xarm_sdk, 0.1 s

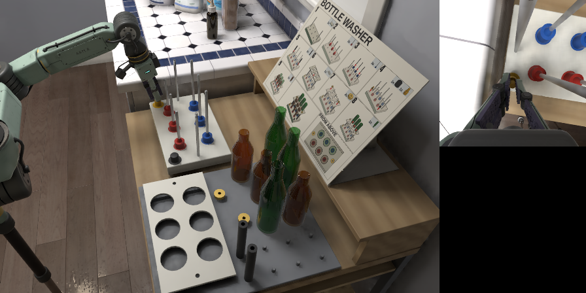R 591 403 880, 21 4 -98, 18 -98 0, 10. Base. Camera 526 -566 1582, 20 68 -70, 96 -27 1
arm.set_servo_cartesian([590.6, 403.2, 880.0, 179.8, -12.6, 10.5])
arm.set_gripper_position(68)
base.move(0.0, 0.0, 0.0)

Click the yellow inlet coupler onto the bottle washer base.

arm.set_servo_cartesian([590.6, 403.1, 880.0, 179.9, -12.6, 10.5])
arm.set_gripper_position(282)
base.move(0.1, 0.0, 0.0)
